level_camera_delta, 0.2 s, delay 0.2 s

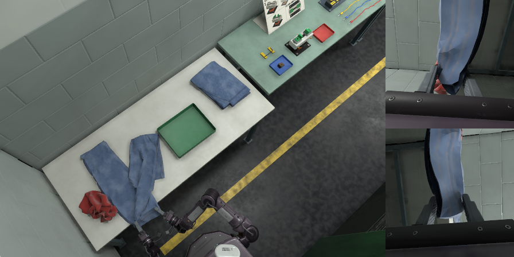R -218 2201 272, -84 3 54, -3 -100 2, 46. L -345 2197 180, -57 4 82, 3 100 -3, 43. Base. Camera 2206, 1 93 36, 100 -1 0

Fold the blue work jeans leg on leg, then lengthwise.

R504489496500500500493 L504491495501500500497 B500500500
